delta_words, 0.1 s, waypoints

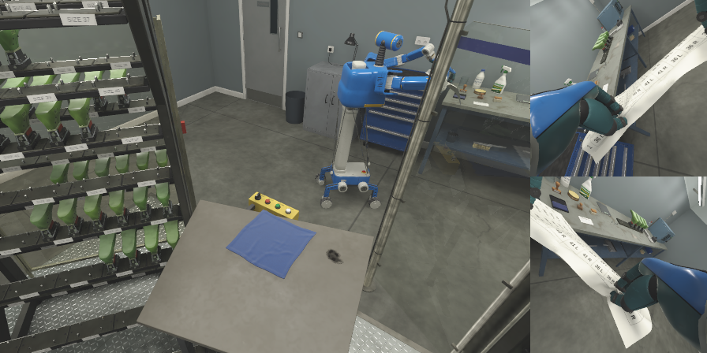R 1439 782 2317, 0 100 0, 100 0 -1, 0, tips 15 45 122, 22 56 126, 4 54 125. L 1441 782 2537, 0 100 0, -100 0 1, 0, tips 16 -45 122, 21 -56 126, 4 -54 124. Base. Camera 1116, 0 59 81, 100 0 0

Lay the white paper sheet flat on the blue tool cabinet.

R left 2 near 1 tipaway 0t502509497i499489496m500496498 L left 1 up 1 away 1 tipaway 0t500492497i499511496m500503498 B533551579
